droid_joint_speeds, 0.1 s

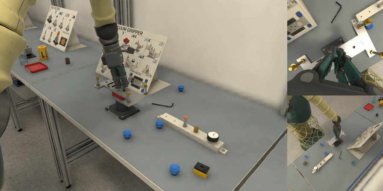R joints 141 -2 17 113 -39 -33 111, 686 -107 129, 8 -18 -98, -90 -44 1, 8. Torso joints 643. Camera -61 -647 576, 76 44 -48, 50 -87 -1

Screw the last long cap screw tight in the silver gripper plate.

[-0.03, -0.23, -0.18, -0.21, 0.96, -0.37, 1.27, 1.00, -0.017]
